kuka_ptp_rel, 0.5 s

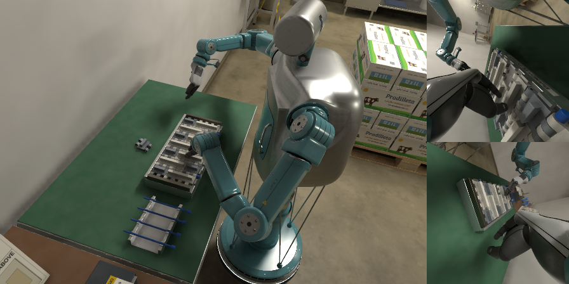R joints 37 72 -35 119 94 -55 -66, 441 -268 124, 42 0 -91, 0 100 0, 11, tips 16 29 124, 15 65 126, 6 44 74. L joints 38 40 -48 126 59 -61 -53, 409 58 85, 52 -17 -84, 26 97 -4, 7, tips 15 -32 124, 15 -64 125, 7 -45 63. Torso joints 315. Base. Camera 370 902 911, -4 -74 -67, -100 -2 8

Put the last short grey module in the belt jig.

R: PTP_REL {A1 0.02, A2 0.00, A3 -0.01, A4 0.03, A5 -0.03, A6 -0.01, A7 0.05}
R: GRIP(10.9)
L: PTP_REL {A1 3.68, A2 -16.55, A3 -1.28, A4 -6.13, A5 -28.28, A6 -12.82, A7 28.26}
L: GRIP(9.7)
L: SET_thumb({thumb_x 0.4, thumb_y 1.4, thumb_z 0.0})
L: SET_index({index_x 0.4, index_y -0.1, index_z 0.0})
L: SET_middle({middle_x -0.9, middle_y 0.8, middle_z 7.6})
